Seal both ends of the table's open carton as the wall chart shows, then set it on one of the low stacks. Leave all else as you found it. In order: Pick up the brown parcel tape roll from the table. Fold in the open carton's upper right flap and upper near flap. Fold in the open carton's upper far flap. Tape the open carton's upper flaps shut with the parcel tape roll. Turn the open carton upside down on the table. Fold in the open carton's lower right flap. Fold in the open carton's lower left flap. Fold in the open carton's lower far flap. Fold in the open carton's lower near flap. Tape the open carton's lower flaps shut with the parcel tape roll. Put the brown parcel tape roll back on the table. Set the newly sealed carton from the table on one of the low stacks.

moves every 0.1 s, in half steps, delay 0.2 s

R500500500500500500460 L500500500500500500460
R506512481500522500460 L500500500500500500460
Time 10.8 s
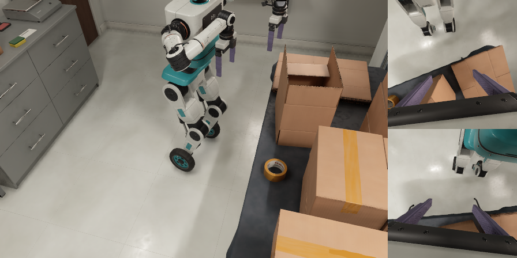C545 R525736588500600501551499586128e473685537 L594734635499600501551500586128e596675710

R516532451500554500460 L500500500500500500460
R523544429500574500460
R524544424500578500460 L500500500500500500460
R525542425500578500460 L491490487500480500460
R526544427499580498461e483516497 L475474466500448500462
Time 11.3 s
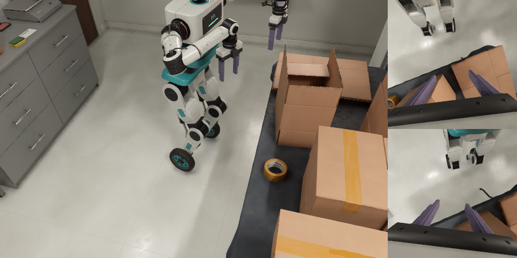C545 R530744574501600501586499551059e468690535 L594734635499600500551500586088e596675710

R525546425499580498500e486512498 L463466453500430500500
R524546424499578498500e492512499 L459462451500424500500
R525544425499578498500 L461462449500424500500
R525544425499578498500 L464462450500424500500
R526544424497578500500 L462462451498424501500
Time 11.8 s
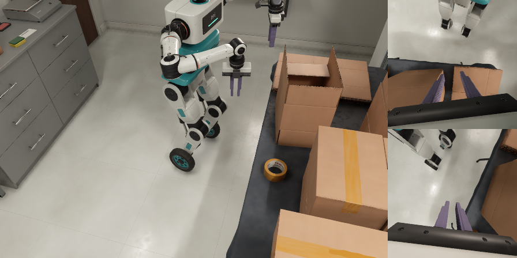C545 R537757554501600501597499477020e465694535 L585725623499600500491500600050e591667698

R525546425497578500500 L462462454498424501500
R528544426499580498500 L463462453500424500500e457464454
R528542426499580498500 L464462450500424500500e452466451
R525544425499578498500 L462464448499426498500e450472452
R526544427499578498500 L462466451499426498500
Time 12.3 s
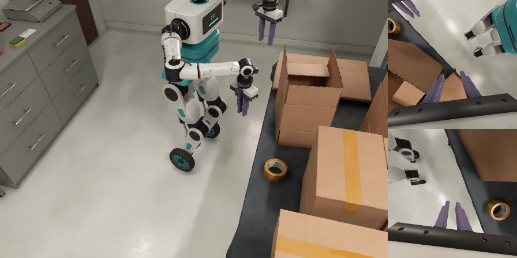C545 R544769534500600500554499416020e470699535 L575714609499600500427499568050e580658684

R528542426499578498500 L462464451498424501500
R528542426497578500500 L461464449498424501500
R528544426497578500500 L471474464500444500500
R527544428499578498500 L488488484499476498500
R521530448498558497500
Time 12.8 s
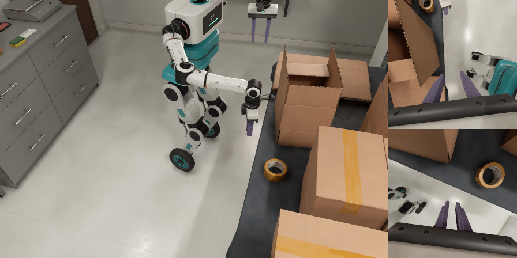C545 R551781513499600499482499402020e482705537 L566705597499600500400500508050e566654670

R512512479497524500500 L501500502
R505500496497504500500
hold
hold
hold
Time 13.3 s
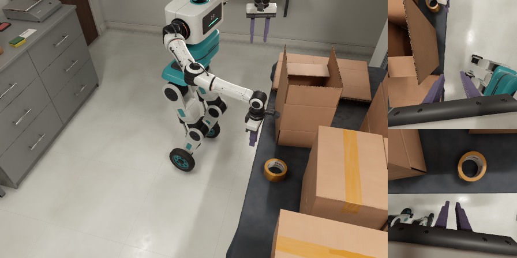C545 R554785506499600498457498410020e488707539 L565704597500600499400500506050e565654670

B501500500
B509500498
B523500494
B538500491
B549499489
B555499487
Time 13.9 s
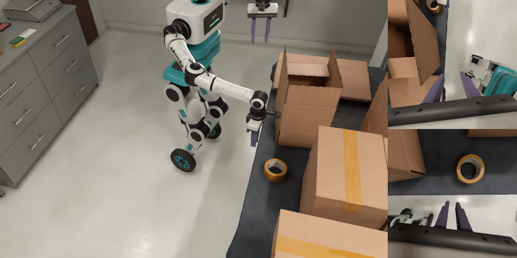C545 R557785502500600498456498410020e493707534 L570704593500600499400501507050e573653664

B556499486
B552500487
B544500490
B531500493
B516500496
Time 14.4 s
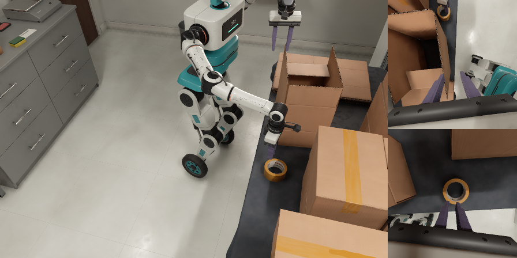C545 R574786482499600498452498412020e511707518 L591705572500600499401500512050e597654644

hold
hold
hold
hold
hold
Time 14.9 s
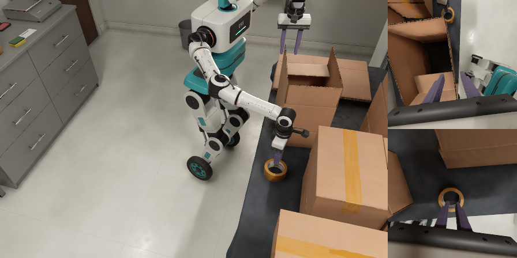C545 R578785479499600498451498413020e514707516 L595704568500600499401500513050e600654641

hold
hold
R501528502 L500538497500502500500
R504554505 L501576494
R502560503 L501592494
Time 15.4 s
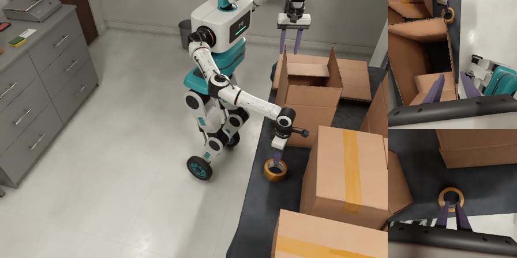C545 R578787479500600498451498413020e514708516 L595707568500600499401500514050e602654642

R501552502 L500590497
R498546501 L497588500
R501544502500500500540 L500588500500500500460
R502538499500500500540 L500588500500502500460
R500528500499500498540 L500582500500502500460e514526495
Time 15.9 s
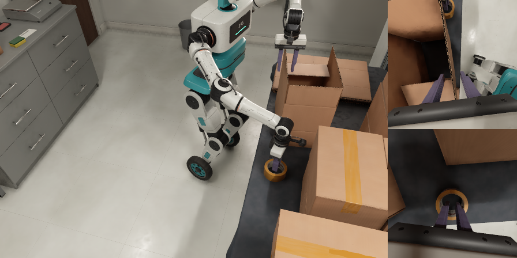C545 R578802479499600499451498413020e517715519 L595733567500600499401500514050e609663641

R500514500499500498540 L500550500
R498504501500500500540 L500514500498500501460
R500500500500500500533 L500500500498500501480
hold
hold
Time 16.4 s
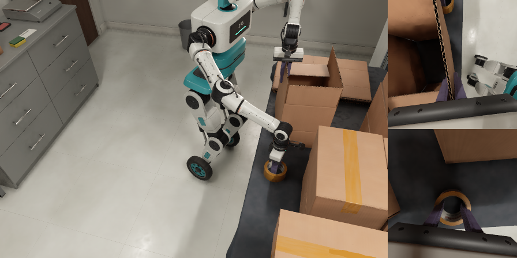C545 R578806479500600498451498413051e518717519 L595744567500600499401500515003e611667640

L500500500
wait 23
L500496500
L502482499
L504466499502502499500
L511472502500516497500
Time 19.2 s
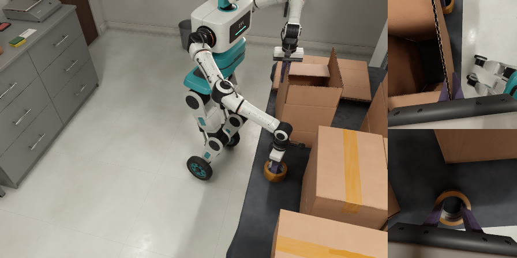C545 R578806479500600498451499413052e518717519 L595743567499600499401499515003e611666640

L518486502499530498500
L522496504499536498500
L521500502499536498500
L518506502500530497500
R500494500 L514512502500522497500
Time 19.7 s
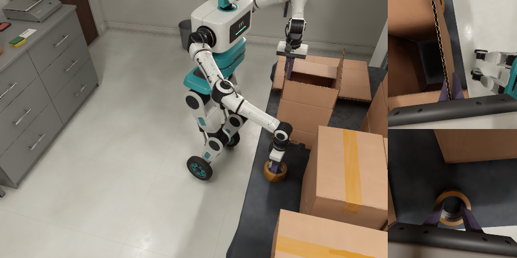C545 R578806479500600498451499413052e518717519 L600739567499600499409500540003e613667642

R497466502 L508522501499512498500
R494434505 L503526500
R493418507500502500500 L500518500
R494418509506508501500 L500506500500500500540
R497420517518532502500 L500502500501502502540
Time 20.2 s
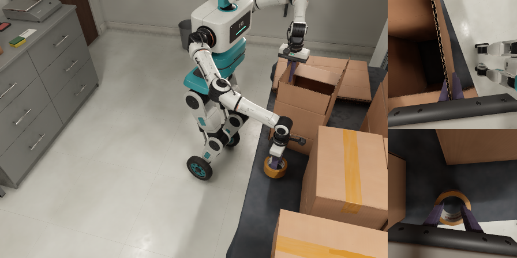C545 R577794480500600498450498413052e513711516 L602744568500600498413501550003e615670642

R502420526532558504500 L500502500500500500540
R505420531538568505500 L498502501500500500540
R508420531540570503500 L501500502500500500535
R509418530540572503500
R511418529538570505500 L500496500
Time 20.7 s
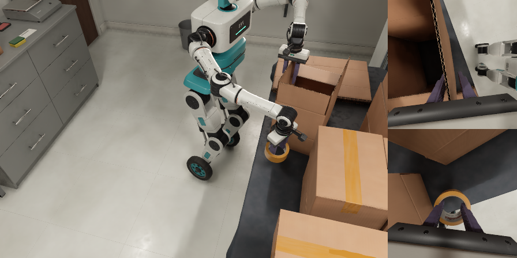C545 R578772486504597526414516451052e517704517 L602744568500600499414500550043e615670642

R510418527538570505500 L500478500
R510418525540570503500 L497456500
R512416523540570503500 L497430500
R514416522540570503500 L497414500
R515416521540572503500 L500406500e473462500
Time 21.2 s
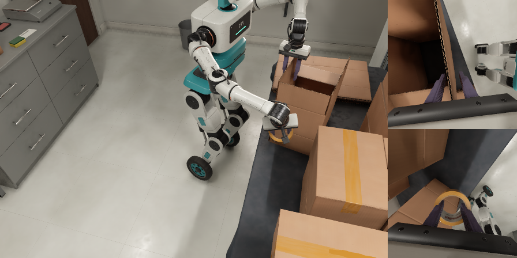C545 R581749493527582550404518523052e511700515 L602735568500600499414500550050e613666643

R514416519541572505500 L498406501e469464495
R514416519541570505500 L498406501e467468492
R515416517540570503500 L506412501502506499540e465474489
R512420513540572503500 L537440503503536490540
R511430512537566503500 L572472507504566482540
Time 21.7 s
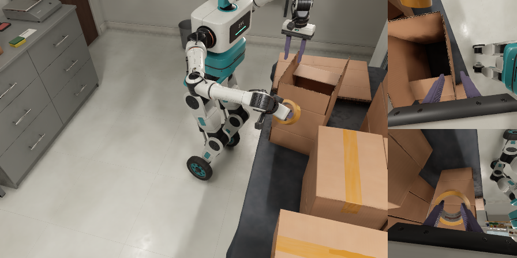C545 R585726498559565548441494581052e487699513 L602709568500600499415500552071e605657642

R509456509523540501500 L590486509506580481538
R505480504 L593488509506582481500
L591488506505582479500
R500498500502500499500 L588484505504582478500
L586482507505582479500
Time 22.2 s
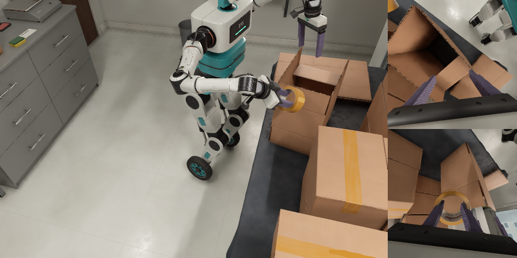C545 R586716500572559537470478593052e477698514 L624703570516599497471507595126e608658644

L585484505505582479500
L580486504505580479500
L570486504504572482500
L544490503503544488500
L520496500
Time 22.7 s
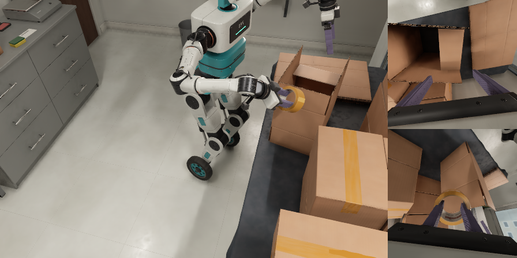C545 R586716500572558538470478593052e476698514 L646699571528595484545502589128e616659653

hold
R500500500
hold
hold
hold
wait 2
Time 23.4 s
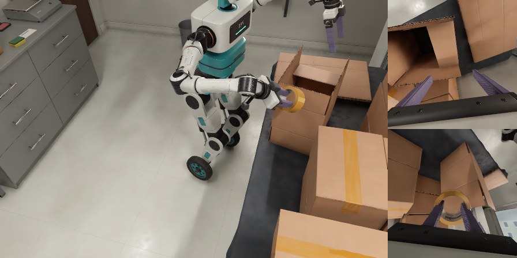C545 R586716500572558538470478593052e476698514 L648699571529594483551500586128e617659654

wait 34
R514502522 L498544501e515508517
R528506546500498500500e498496501 L497588502
R533508555 L496600498
R532508554 L491588487
R529514550 L477564465
R531516549 L466540446
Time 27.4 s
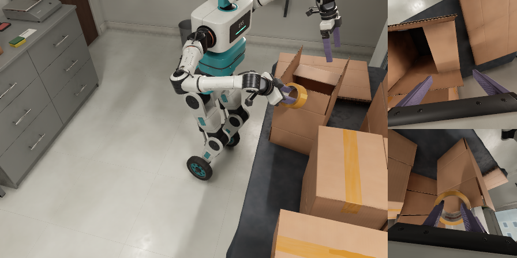C545 R592717510571559538469478592052e477698514 L648716571529594483550500586128e623665657

R531520549 L459528436
R528524549 L459526436
R527528547 L461528437
R525530541 L465530441
R513520525 L470532448
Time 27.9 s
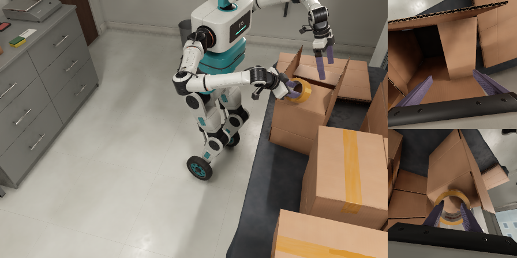C545 R600723523572559538469478592052e480699514 L638727555529594483550500586128e614671640

R498504504 L477534458
R470482472500494500500 L483540473
R443464445500490500500 L491542487
R433456435500488500500 L496526495
R432460440498486501500 L499508498
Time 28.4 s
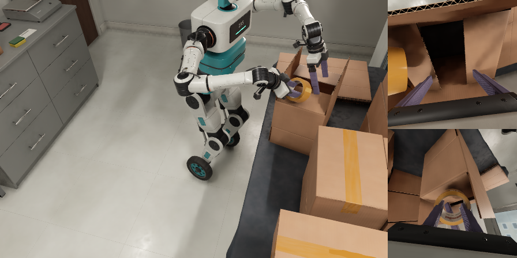C545 R598724523570559540467478592052e478700514 L631737544529594483550500586128e608678631

R432468460490478503500
R434476484480466507500
R437482506474456512500
R440488519468450513500
R439492525463446514500e526470498
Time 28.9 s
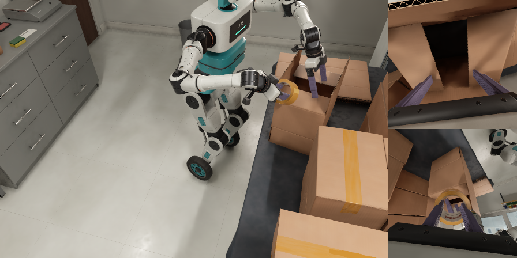C545 R580715513558566548447485584052e478696514 L631739544529594483551500586128e608678631

R438494530465448513500
R444496548477464509500 L500500500
R453502568489482505500
R468506582504496502500
R490508591517502500500
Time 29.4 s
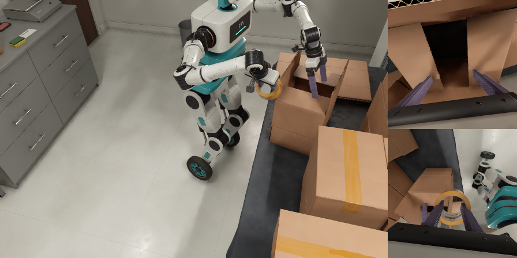C545 R564714523531583546419498558052e478692515 L631739544529594483551500586128e608679631

R521510594538508497500
R549510585553512494500
R562510549541510495500
R567510511522506499500
R569512487510502500500
